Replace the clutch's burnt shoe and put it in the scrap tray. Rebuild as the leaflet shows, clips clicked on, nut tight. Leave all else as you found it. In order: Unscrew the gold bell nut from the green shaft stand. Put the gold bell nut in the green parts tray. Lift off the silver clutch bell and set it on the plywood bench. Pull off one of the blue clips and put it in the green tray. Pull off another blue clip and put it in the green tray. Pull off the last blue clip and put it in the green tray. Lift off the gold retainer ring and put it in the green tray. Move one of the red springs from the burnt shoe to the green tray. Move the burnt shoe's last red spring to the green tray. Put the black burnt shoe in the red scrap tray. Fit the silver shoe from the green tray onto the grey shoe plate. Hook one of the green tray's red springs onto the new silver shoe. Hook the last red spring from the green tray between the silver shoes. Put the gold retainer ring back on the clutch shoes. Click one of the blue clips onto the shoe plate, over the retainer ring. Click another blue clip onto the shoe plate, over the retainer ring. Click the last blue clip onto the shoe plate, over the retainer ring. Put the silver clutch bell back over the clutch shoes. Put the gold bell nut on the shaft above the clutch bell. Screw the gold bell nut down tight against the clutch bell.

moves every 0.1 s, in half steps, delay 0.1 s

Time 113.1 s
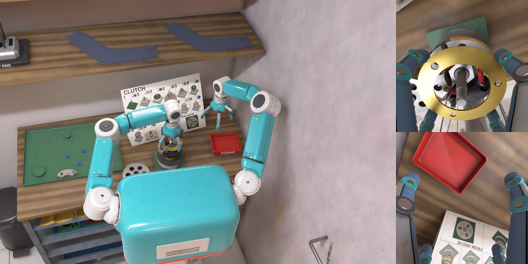C549 R556842571500600500400500498126t500427623i572500623m500572623r428500623e592761514 L500846533500600500576500565105t500560624i559500623m500441624r441500623e437797498

L501452498
L500470500
L500486500
L499496497
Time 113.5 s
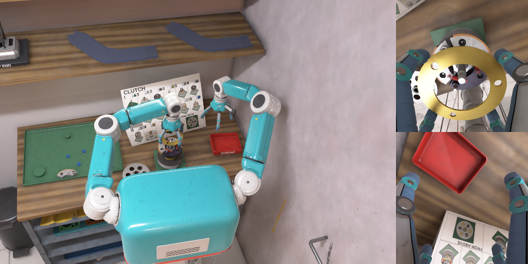C549 R556842571500600500400500498126t500427623i572500623m500572623r428500623e592761514 L500837533500600500576500565105t500560624i559500623m500441624r441500623e437792498

hold
L497498498
L475498498
L449498498
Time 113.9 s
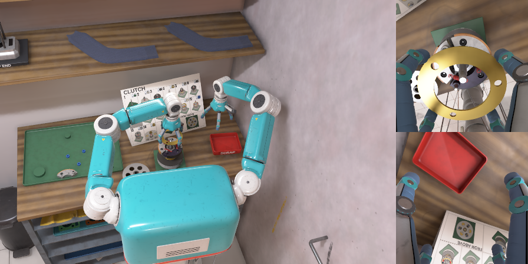C549 R556842571500600500400500498126t500427623i572500623m500572623r428500623e592761514 L499836532500600500576500565105t500560624i559500623m500441624r441500623e437792498

L423496498
L404496498
L392500497
L388504497
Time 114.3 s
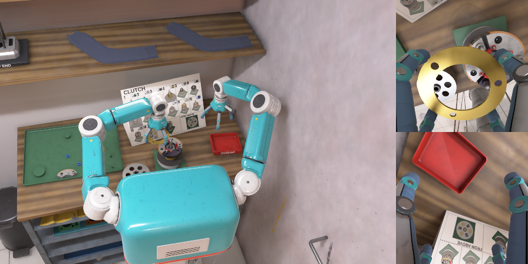C549 R556842571500600500400500498126t500427623i572500623m500572623r428500623e592761514 L481837533500600500576500565105t500560624i559500623m500441624r441500623e423793496

L388512497
L392522497500500500500
L394532498
L394536498
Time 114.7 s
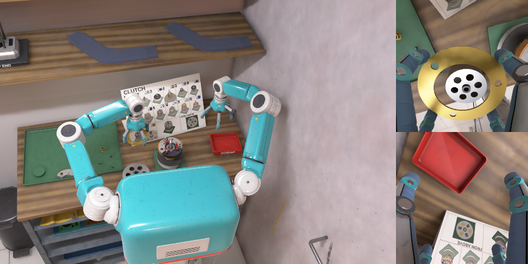C549 R556842571500600500400500498126t500427623i572500623m500572623r428500623e592761514 L457841532500600500576500565105t500560624i559500623m500441624r441500623e403795488

L394538498
L395538497
L395538497
L394538498
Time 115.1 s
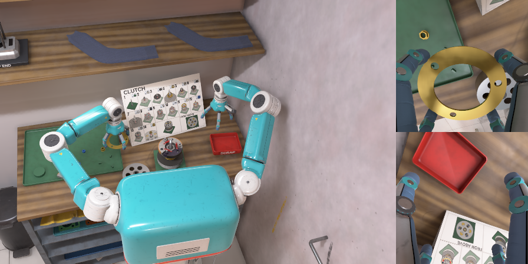C549 R556842571500600500400500498126t500427623i572500623m500572623r428500623e592761514 L434850532500600500576500565105t500560624i559500623m500441624r441500623e388800478

L394538498
L394538498
L397538498
L397538498
